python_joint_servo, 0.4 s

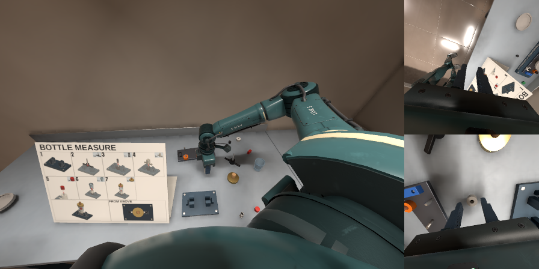R joints 87 58 -118 108 -103 62 -12, 397 -283 34, 0 -1 -100, -91 41 0, 42. L joints 127 66 -113 93 -75 100 93, 441 396 335, -1 0 -100, 93 -38 -1, 24. Torso joints 483. Base. Head -35 41. Camera 98 -48 569, 62 -43 -66, -57 -82 0
right.servo_j([1.514, 1.011, -2.060, 1.893, -1.791, 1.081, -0.205])
right.gripper.move(0.042)
left.servo_j([2.213, 1.157, -1.976, 1.631, -1.309, 1.752, 1.631])
left.gripper.move(0.024)
torso.move(0.483)
base.move(0.000, 0.000, 0.000)
head.move(-0.611, 0.717)

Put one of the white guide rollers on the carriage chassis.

right.servo_j([1.472, 0.995, -2.068, 1.869, -1.821, 1.043, -0.195])
